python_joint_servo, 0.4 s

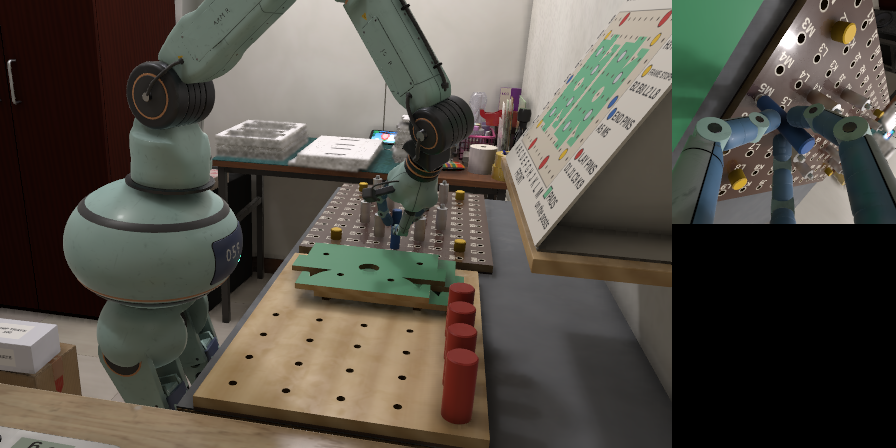R joints 14 38 103 30 64 -136, 419 4 958, -27 51 -82, -11 82 55, 14, tips 0 -12 145, 13 4 146, -18 8 147. Torso joints 320. Base. Camera 500 -1054 1311, -17 93 -32, 98 19 3
arm.servo_j([0.248, 0.659, 1.796, 0.518, 1.120, -2.365])
arm.gripper.move(0.014)
arm.move_thumb(0.000, -0.012, 0.145)
arm.move_index(0.013, 0.004, 0.146)
arm.move_middle(-0.018, 0.008, 0.147)
torso.move(0.320)
base.move(0.000, 0.000, 0.000)

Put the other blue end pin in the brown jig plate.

arm.servo_j([0.248, 0.668, 1.798, 0.520, 1.110, -2.371])
arm.gripper.move(0.000)
arm.move_index(0.009, 0.004, 0.145)
arm.move_middle(-0.014, 0.007, 0.146)
